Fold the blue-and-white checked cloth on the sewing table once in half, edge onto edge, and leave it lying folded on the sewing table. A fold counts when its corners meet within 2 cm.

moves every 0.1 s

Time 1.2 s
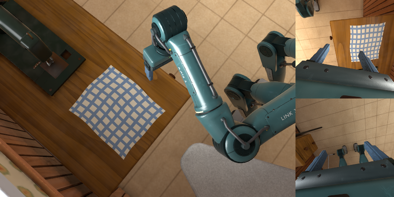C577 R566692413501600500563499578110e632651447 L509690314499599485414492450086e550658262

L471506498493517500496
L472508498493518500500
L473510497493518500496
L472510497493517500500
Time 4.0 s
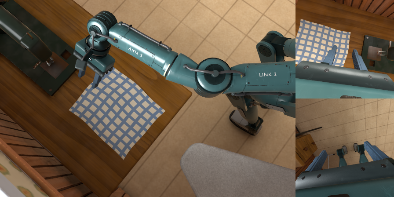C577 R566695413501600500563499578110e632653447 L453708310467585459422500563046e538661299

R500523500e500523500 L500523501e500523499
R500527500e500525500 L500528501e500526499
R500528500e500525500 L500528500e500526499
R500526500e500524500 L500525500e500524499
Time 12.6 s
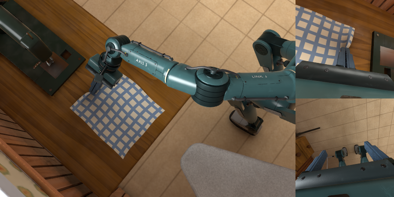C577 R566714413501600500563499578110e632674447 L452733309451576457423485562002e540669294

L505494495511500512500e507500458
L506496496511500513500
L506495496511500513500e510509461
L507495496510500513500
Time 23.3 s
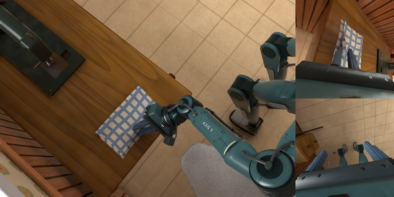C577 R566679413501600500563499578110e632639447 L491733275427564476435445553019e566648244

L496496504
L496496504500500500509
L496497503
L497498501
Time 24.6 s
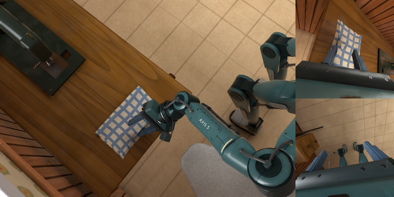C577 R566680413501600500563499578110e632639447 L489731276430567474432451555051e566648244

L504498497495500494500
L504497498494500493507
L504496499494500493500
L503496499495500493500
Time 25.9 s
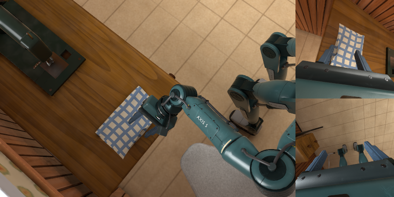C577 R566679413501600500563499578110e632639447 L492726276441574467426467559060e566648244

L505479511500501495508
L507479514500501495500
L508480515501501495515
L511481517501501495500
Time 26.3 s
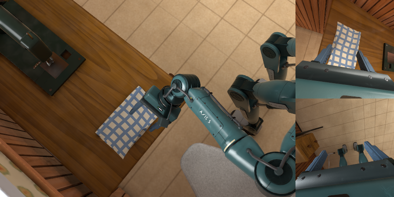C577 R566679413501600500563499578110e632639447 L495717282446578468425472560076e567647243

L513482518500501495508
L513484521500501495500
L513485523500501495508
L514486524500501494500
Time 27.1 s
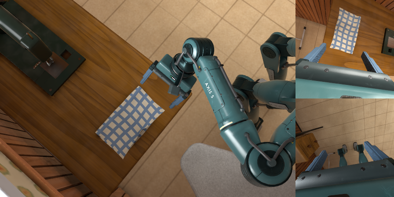C577 R566679413501600500563499578110e632639447 L508705302458586471423483562109e560646249

L513496520500501496500
L509497514e492495509
L505498509
L502499504
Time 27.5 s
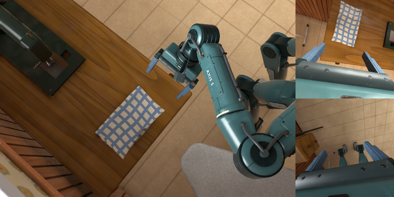C577 R566679413501600500563499578110e632638447 L512703308460587471423486562110e557645253

L501501501500500499500
L500500500
hold
hold
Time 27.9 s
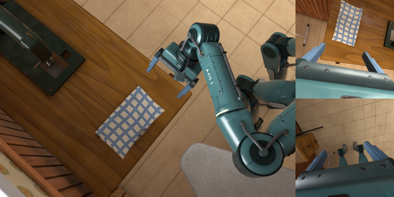C577 R566680413501600500563499578110e632638447 L512703308461587471423486562110e557645253

hold
hold
hold
hold
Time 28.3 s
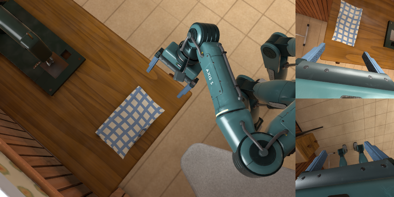C577 R566679413501600500563499578110e632638447 L512703308461587471423486562110e557645253

hold
hold
hold
hold
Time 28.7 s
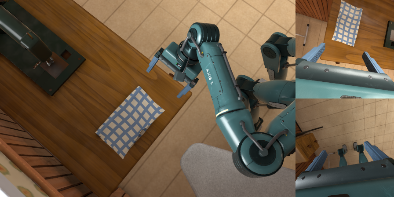C577 R566679413501600500563499578110e632638447 L512703308461587471423486562110e557645253

done
